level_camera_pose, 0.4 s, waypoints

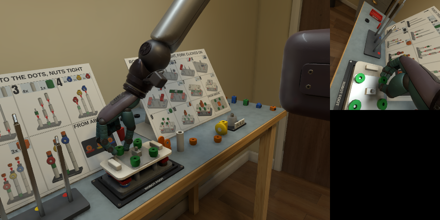R -126 251 485, 1 100 0, -94 1 -35, 14, tips 15 31 124, 23 60 124, 5 60 125, -10 42 56, -22 42 51. Base. Camera 329, -2 31 95, 100 6 0
R469563371501600500406501465014t500500500i500500500m500500500r500500500l500500500 B500500500

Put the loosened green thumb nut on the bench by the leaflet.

R468563371500600500480500402000t501520492i499496499m501493497r500501499l500499500
